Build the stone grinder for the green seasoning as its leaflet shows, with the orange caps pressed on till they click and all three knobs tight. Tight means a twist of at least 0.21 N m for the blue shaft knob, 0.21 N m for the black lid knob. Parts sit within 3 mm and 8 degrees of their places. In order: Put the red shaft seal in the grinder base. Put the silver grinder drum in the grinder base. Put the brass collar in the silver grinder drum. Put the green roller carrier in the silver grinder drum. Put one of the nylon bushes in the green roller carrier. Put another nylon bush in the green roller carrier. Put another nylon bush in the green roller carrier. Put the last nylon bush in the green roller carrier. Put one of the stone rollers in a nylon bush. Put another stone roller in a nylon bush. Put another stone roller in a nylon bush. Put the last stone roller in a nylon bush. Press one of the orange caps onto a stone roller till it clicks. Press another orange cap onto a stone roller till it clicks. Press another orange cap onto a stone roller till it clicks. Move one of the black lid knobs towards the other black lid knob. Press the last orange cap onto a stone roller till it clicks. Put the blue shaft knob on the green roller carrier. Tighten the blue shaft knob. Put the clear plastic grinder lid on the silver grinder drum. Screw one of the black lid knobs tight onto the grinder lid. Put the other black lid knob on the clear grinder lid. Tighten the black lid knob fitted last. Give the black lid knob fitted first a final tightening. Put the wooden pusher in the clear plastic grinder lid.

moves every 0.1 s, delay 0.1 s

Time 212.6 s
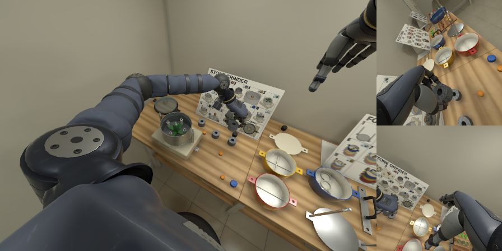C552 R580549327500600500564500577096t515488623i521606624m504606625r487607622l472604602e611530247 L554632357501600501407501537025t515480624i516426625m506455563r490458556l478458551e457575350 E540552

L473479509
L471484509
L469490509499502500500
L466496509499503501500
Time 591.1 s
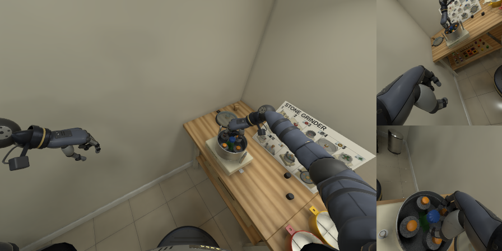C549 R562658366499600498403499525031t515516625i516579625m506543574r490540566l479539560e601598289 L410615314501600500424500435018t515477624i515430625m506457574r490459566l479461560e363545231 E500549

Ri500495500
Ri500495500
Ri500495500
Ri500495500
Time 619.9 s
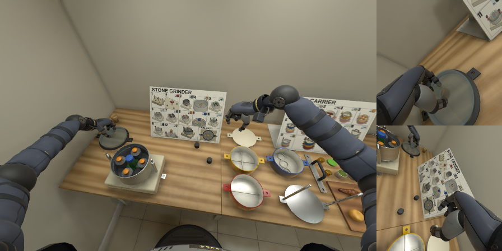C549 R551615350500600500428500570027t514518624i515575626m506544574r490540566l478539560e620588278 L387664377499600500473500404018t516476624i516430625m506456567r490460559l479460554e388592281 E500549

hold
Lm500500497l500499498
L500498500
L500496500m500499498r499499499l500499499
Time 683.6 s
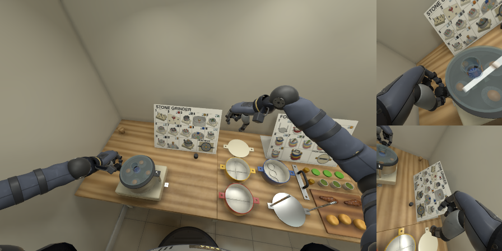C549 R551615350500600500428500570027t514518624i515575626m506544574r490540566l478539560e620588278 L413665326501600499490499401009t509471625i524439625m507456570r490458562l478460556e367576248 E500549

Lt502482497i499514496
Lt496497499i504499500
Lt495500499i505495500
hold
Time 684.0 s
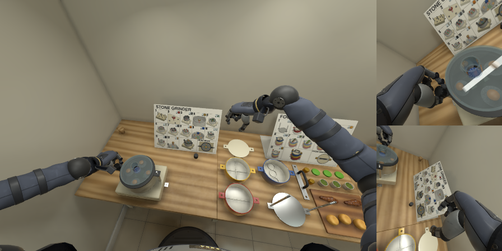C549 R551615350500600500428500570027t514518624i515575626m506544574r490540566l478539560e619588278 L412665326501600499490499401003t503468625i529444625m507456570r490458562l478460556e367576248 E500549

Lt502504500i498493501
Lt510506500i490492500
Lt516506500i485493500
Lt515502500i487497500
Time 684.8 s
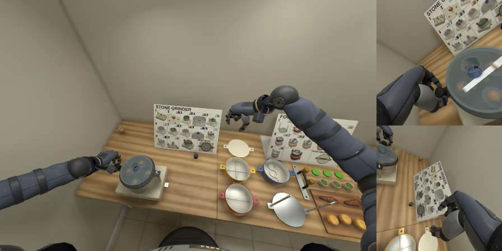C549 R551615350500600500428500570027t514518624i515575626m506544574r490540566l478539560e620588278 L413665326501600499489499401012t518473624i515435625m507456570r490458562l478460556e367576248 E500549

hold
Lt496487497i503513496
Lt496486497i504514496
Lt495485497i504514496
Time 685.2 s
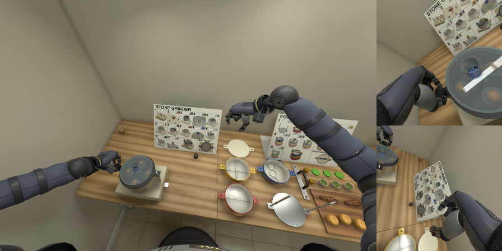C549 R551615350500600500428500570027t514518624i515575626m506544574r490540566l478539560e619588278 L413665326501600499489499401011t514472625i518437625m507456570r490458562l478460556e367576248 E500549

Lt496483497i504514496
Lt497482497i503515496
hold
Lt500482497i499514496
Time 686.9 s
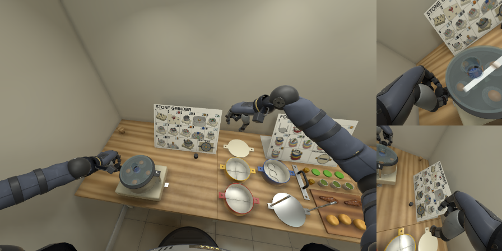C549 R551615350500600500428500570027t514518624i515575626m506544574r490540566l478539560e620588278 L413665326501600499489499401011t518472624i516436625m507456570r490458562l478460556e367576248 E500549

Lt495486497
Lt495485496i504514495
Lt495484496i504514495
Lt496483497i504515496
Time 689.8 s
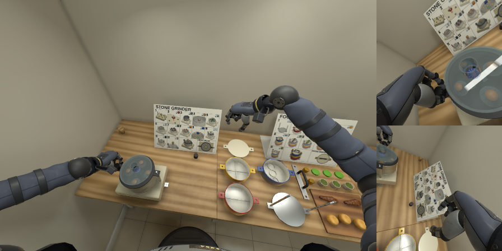C549 R551615350500600500428500570027t514518624i515575626m506544574r490540566l478539560e619588278 L413665326501600499490499401004t509469626i527445624m507456570r490458562l478460556e366576249 E500549

Lt490500498i505493501
Lt497502498i499491501
Lt508506499i492492500
Lt514507500i486493500
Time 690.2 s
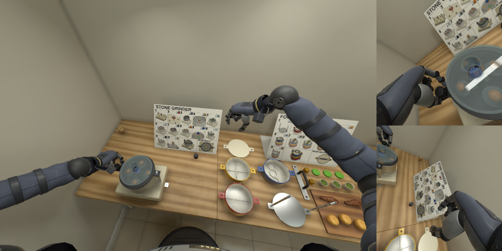C549 R551615350500600500428500570027t514518624i515575626m506544574r490540566l478539560e620588277 L412666326501600499490499401008t500470625i531438625m507456570r490458562l478460556e367576248 E500549

Lt501500500i499500500
Lt498498500i502501500m500500501r500501501l500500501
Lt503500500i497499500m500501504r500500502l500500502
Lt509502500i492497500m499501504
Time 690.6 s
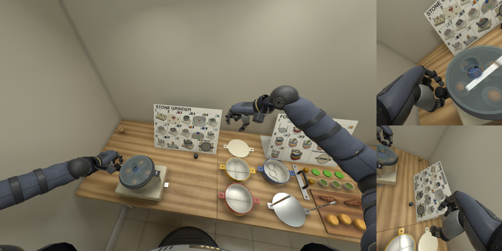C549 R551615350500600500428500570027t514518624i515575626m506544574r490540566l478539560e619588278 L412665326501600499489499401014t506474625i525434626m507456570r490458563l478460556e367576248 E500549

Lt509505499i493496500r500500502
Lt504503500i496496500r500502502l501501502
hold
Lt499501500
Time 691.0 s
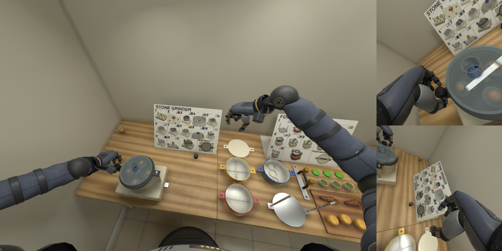C549 R551615350500600500428500570027t514518624i515575626m506544574r490540566l478539560e620588278 L412666326501600499489499401020t516478624i516429626m506457574r490459565l479460558e367576248 E500549

L500500500500499500500i499500500
L500500500500498500500
L500500500500496500500
L501500500500494500500
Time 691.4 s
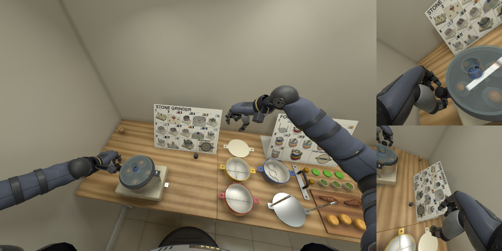C549 R551615350500600500428500570027t514518624i515575626m506544574r490540566l478539560e620588278 L412666326501600499492499400021t515479624i515428626m506457574r490460566l479461560e367577248 E500549

L501500500500491500500
L500500500501489500500
L500500500501488501500
L500500499500487501500
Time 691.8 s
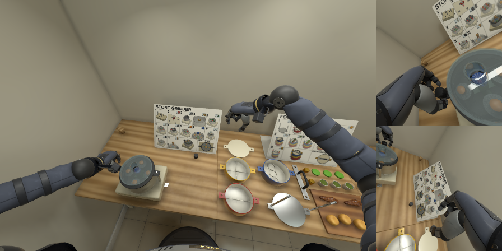C549 R551615350500600500428500570027t514518624i515575626m506544574r490540566l478539560e620588278 L412666326501600500506500400021t515479624i515428626m506457574r490460566l479461560e367579248 E500549

L500500500500487500500
L500501500500489500500
L500501500500490501500
L500500500500493501500
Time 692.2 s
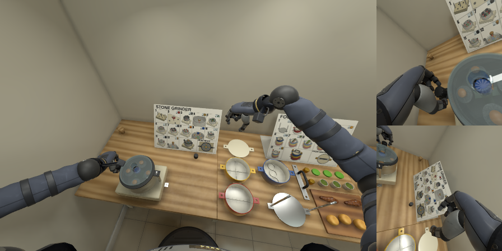C549 R551615350500600500428500570027t514518624i515575626m506544574r490540566l478539560e620588278 L413666326500600500526500403021t515479624i515428626m506457574r490460566l479461560e369583249 E500549

L500500500500496500500
L500500500500498500500
hold
hold
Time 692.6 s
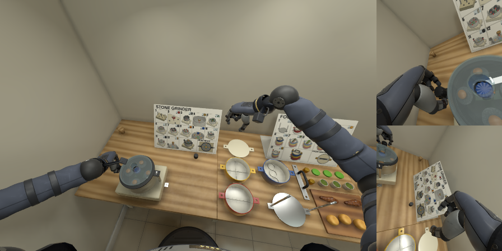C549 R551615350500600500428500570027t514518624i515575626m506544574r490540566l478539560e620588278 L413666326500600500530500404021t515479624i515428626m506457574r490460566l479461560e370584249 E500549

Lt500495500i500506500
hold
Lt500495500i500506500
Lt500496500i500506500
Lt500496500i500501500
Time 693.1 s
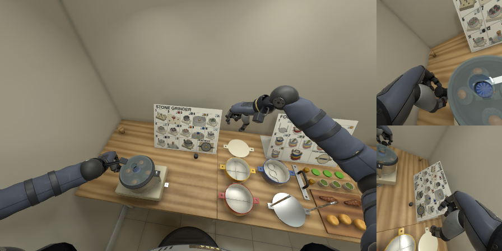C549 R551615350500600500428500570027t514518624i515575626m506544574r490540566l478539560e620588278 L413666326500600500529500404014t515474624i515433626m506457574r490460566l479461560e370584249 E500549

Lt500499500i500504499
Lt501485495i502517494m500500498r500499498l500500499
Lt503472490i505530488m500500497r500500497l500500497
Lt504465485i507536483m500500497r500500497
Lt504466485m500500497r500500497l501500497
Lt504465485m500500497r500500497
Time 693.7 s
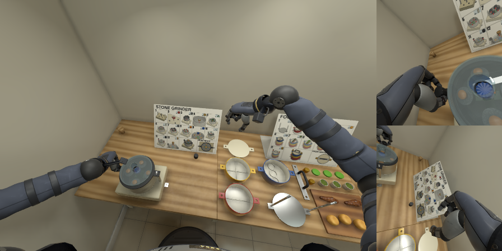C549 R551615350500600500428500570027t514518624i515575626m506544574r490540566l478539560e620588277 L413666326500600500529500404010t515471624i515436625m506456571r490460563l479461557e370584249 E500549

Lm500500497r500500497l500500498
Lm500500497r500500497l500500498
hold
Lm500500497r500499497l500499498
hold
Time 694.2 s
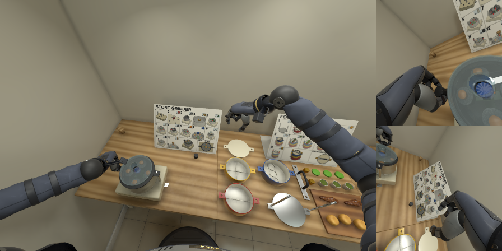C549 R551615350500600500428500570027t514518624i515575626m506544574r490540566l478539560e620588277 L413666326500600500529500404010t515471624i515436625m506456567r490460559l479461554e370584249 E500549

Lm500500497l500499498
hold
Lm500499498r499499499l500499499
L500500499500503500500
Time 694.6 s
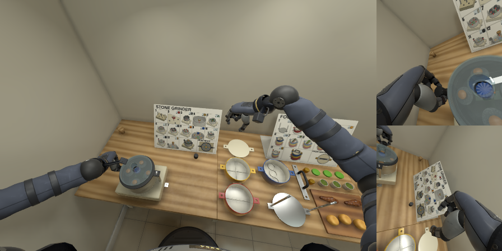C549 R551615350500600500428500570027t514518624i515575626m506544574r490540566l478539560e620588277 L413666326500600500529500404010t515471624i515436625m506456563r490459557l479459551e370584249 E500549

L501500499500505500500
L501500500500506500500r500498499
L500499500500507500500
L500499500500507500500
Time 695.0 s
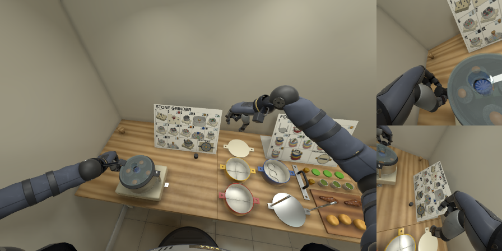C549 R551615350500600500428500570027t514518624i515575626m506544574r490540566l478539560e620588278 L413666326500600500522500403010t516471624i515436625m506455563r490457556l478459551e369583249 E500549

L501500500500506500500
L501500499500506500500
L501499499500507500500
L499499499500507500500t502469487i506532485
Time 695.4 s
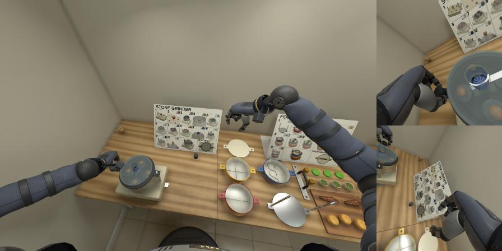C549 R551615350500600500428500570027t514518624i515575626m506544574r490540566l478539560e620588278 L413666326500600500513500401010t516470624i515436625m506455563r490457556l478459551e368581248 E500549

L498500500500506500500t501473489i505529487
L499499500500506500500t501471488i505530486
L499499500500507500500t501468486i505533484
L499500500500507500500t501467485i504534483
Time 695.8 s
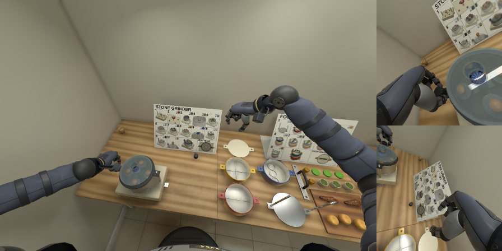C549 R551615350500600500428500570027t514518624i515575626m506544574r490540566l478539560e619588278 L413666326500600500503500400009t517470624i518437625m506455563r490457556l478459551e368580248 E500549

L499499500500506500500
L498499500500506500500
L498500500500507500500
L498500500500507500500
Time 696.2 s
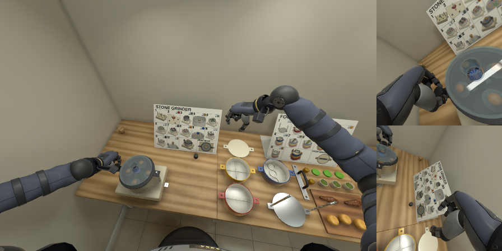C549 R551615350500600500428500570027t514518624i515575626m506544574r490540566l478539560e619588278 L413666326500600500493500400009t517470624i516437625m506455563r490457556l478459551e367578248 E500549

L498499500500506500500
L499499501500506500500
L499500501500507500500
L498499500500507500500
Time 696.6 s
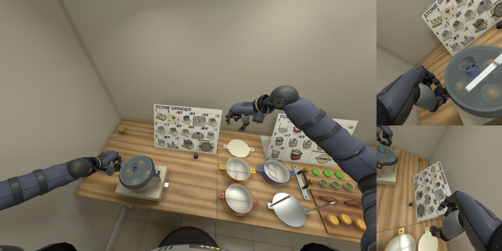C549 R551615350500600500428500570027t514518624i515575626m506544574r490540566l478539560e620588278 L413666326500600500482500402009t518470624i516437625m506455563r490457556l478459551e367576248 E500549

L498499500500507500500
L499500501500507500500
L499499501500506500500
L498499500500506500500
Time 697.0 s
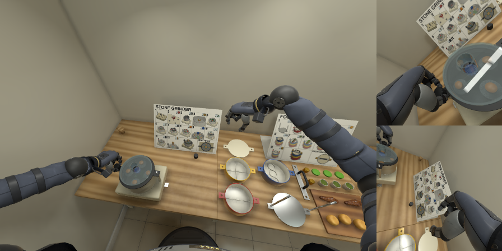C549 R551615350500600500428500570027t514518624i515575626m506544574r490540566l478539560e619588278 L413666326500600500473500404009t519470624i516437625m506455563r490457556l478459551e366575248 E500549

L498500501500507501500t498467485
L499500501500507501500
L499499500500507500500
L499500500500507500500t496467485
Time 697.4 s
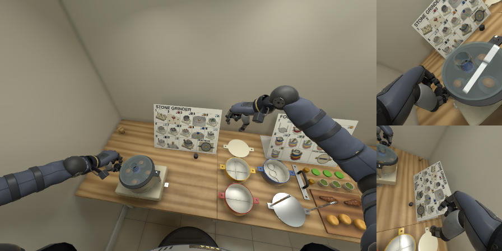C549 R551615350500600500428500570027t514518624i515575626m506544574r490540566l478539560e619588278 L412666326500600500465500406008t520470624i516437625m506455563r490457556l478459551e366574249 E500549

L499500501500506500500
L499500501500505500500
L499500501500504500500
L499500501500503500500
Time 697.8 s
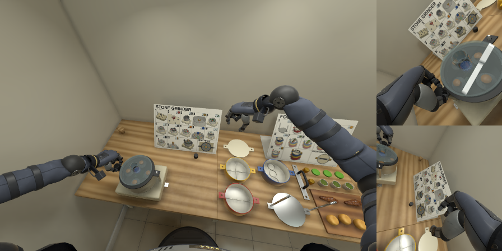C549 R551615350500600500428500570027t514518624i515575626m506544574r490540566l478539560e619588278 L412666327500600500457500410008t520470624i516437625m506455563r490457556l478459551e366573250 E500549

L499500501500502500500
L499500501500502500500t495467485
L499500501500503500500
L499500501500503500500
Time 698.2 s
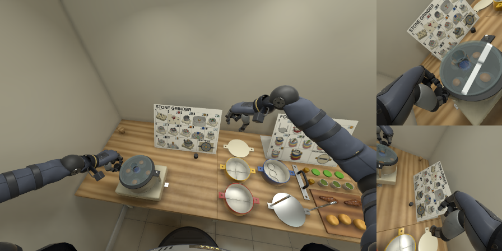C549 R551615350500600500428500570027t514518624i515575626m506544574r490540566l478539560e619588278 L413666326500600500455500411008t519470624i516437625m506455563r490457556l478459551e366573250 E500549

L499500501500503500500
hold
L498500501500502501500t494467485i506534483
L498500501500503501500
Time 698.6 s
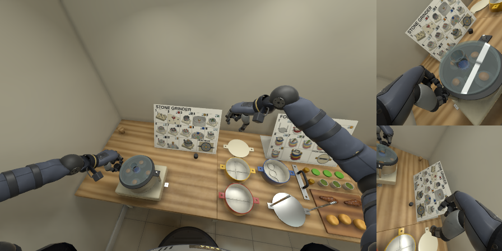C549 R551615350500600500428500570027t514518624i515575626m506544574r490540566l478539560e619588278 L412666326500600500452500412008t519470624i516437625m506455563r490457556l478459551e366572251 E500549

L498500502500503500500
L498500502500504500500
L498500502500506500500
L498500502500505500500
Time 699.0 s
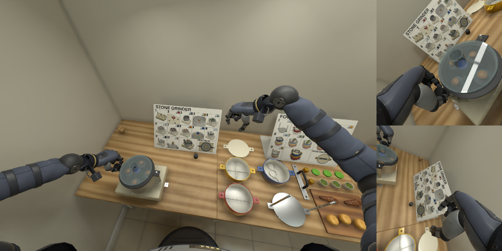C549 R551615350500600500428500570027t514518624i515575626m506544574r490540566l478539560e619588278 L412666326500600500447500415008t519470624i515438625m506455562r490457556l478459551e366572252 E500549

L497499502500503501500t493467485
L495499504500502501500
L495500504501503500500
hold
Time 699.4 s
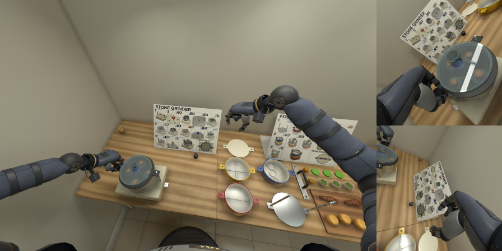C549 R551615350500600500428500570027t514518624i515575626m506544574r490540566l478539560e619588278 L413666326500600499443499418006t515469624i516441624m506455562r490457556l478459551e366572252 E500549

L494499505501502501500t497467485i505529485
L494499505500504501500e500496504
L494499505500506501500
L495499505501505500500
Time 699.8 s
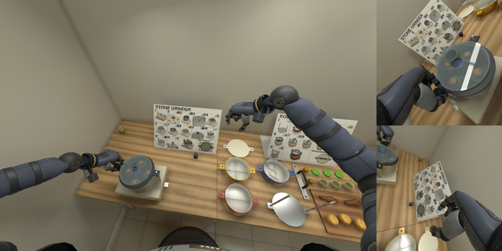C549 R551615350500600500428500570027t514518624i515575626m506544574r490540566l478539560e619588278 L413666326500600499439500421006t516469624i517441624m506455562r490457556l478459551e366571253 E500549

L495499505501503500500
L495499505501502501500
L495499505501503501500
hold
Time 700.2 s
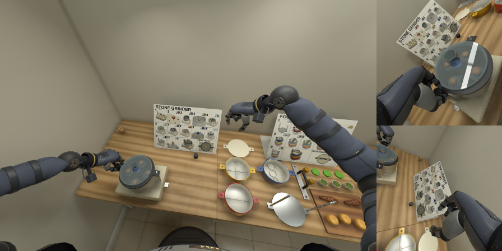C549 R551615350500600500428500570027t514518624i515575626m506544574r490540566l478539560e619588278 L413666326500600500436500423006t516469624i517441624m506455562r490457556l478459551e366571254 E500549

L495499505500503500500
hold
L495500505501503501500
L495500505501503501500
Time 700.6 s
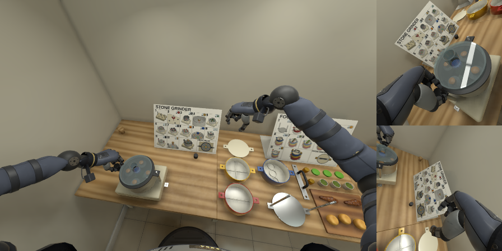C549 R551615350500600500428500570027t514518624i515575626m506544574r490540566l478539560e619588278 L413666326501600499433500425006t517469624i517441624m506455562r490457556l478459551e366571254 E500549

hold
L495499505501502501500
L495499505501503501500
hold
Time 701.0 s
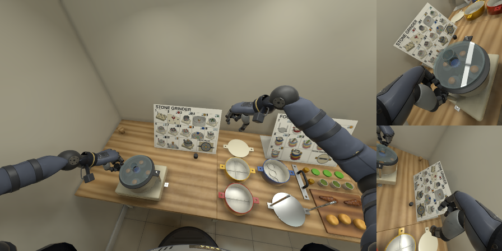C549 R551615350500600500428500570027t514518624i515575626m506544574r490540566l478539560e619588278 L413666326500600500431500428006t517469624i517441624m506455562r490457556l478459551e366571254 E500549

L499501501500500500500
L499501501500499500500
hold
hold
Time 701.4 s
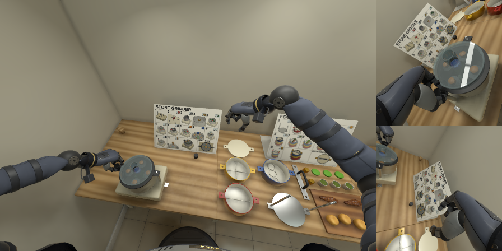C549 R551615350500600500428500570027t514518624i515575626m506544574r490540566l478539560e619588278 L413666326501600500432500427006t517469624i516441624m506455562r490457556l478459551e366571254 E500549

hold
L497501503t497477491i503522491
L496500503t498493498i501507498
L498501502t498501500i498499500
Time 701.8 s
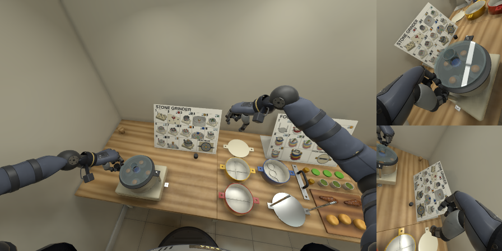C549 R551615350500600500428500570027t514518624i515575626m506544574r490540566l478539560e619588278 L412666327500600500432500427007t522470624i523441625m506455562r490457556l478459551e366571253 E500549

L499501500t494501500i494498500
Lt496503500i498497500
Lt497504500i499496500
Lt496506500i498493500m500501505r500501502l500501504
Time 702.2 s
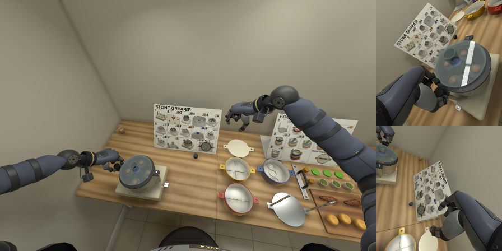C549 R551615350500600500428500570027t514518624i515575626m506544574r490540566l478539560e619588278 L412666327500600500431500427012t519473624i518436626m506455562r490457556l478459551e366571254 E500549

Lt496505500i498492500m500502507r500502506l500501503
Lt497503500i497495500m500502508r500501504l501502506
Lt499500500i499499500m500500506r500502506l501501504
L502499499t500499500m500500502r500501505l500500503
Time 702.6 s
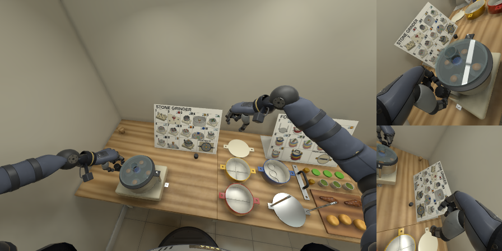C549 R551615350500600500428500570027t514518624i515575626m506544574r490540566l478539560e620588277 L412666327500600500431500427020t515478624i515428626m506458570r490458561l479460556e367571253 E500549

L502500499m500500502r500502503l500500502
Lm500499502r500500502
Lm500499502
Ll500500501
